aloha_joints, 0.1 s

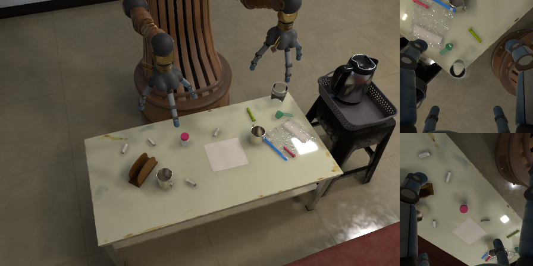R joints 3 3 -7 105 0 -108 -86, 548 -209 233, 0 0 -100, 0 100 0, 195, tips 0 -110 179, 145 0 159, 0 109 179, -145 0 159. L joints 5 0 1 116 0 -115 84, 511 289 284, 0 0 -100, 0 -100 0, 195, tips 0 110 179, 110 0 179, 0 -110 179, -110 0 179. Torso joints 310. Camera 1488 -378 1240, -58 19 -79, 30 95 1
[0.090, -0.002, 0.022, 2.017, 0.000, -2.013, 1.459, 1.00, 0.000, 0.110, 0.179, 0.110, 0.000, 0.179, 0.000, -0.110, 0.179, -0.110, 0.000, 0.179, 0.057, 0.045, -0.130, 1.837, 0.006, -1.881, -1.496, 1.00, 0.000, -0.110, 0.179, 0.145, 0.000, 0.159, 0.000, 0.109, 0.179, -0.145, 0.000, 0.159, 0.310]

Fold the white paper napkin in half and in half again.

[0.090, -0.002, 0.022, 2.017, 0.000, -2.013, 1.459, 1.00, 0.000, 0.110, 0.179, 0.110, 0.000, 0.179, 0.000, -0.110, 0.179, -0.110, 0.000, 0.179, 0.056, 0.047, -0.131, 1.833, 0.006, -1.879, -1.494, 1.00, 0.000, -0.110, 0.179, 0.146, 0.000, 0.158, 0.000, 0.109, 0.179, -0.146, 0.000, 0.158, 0.310]
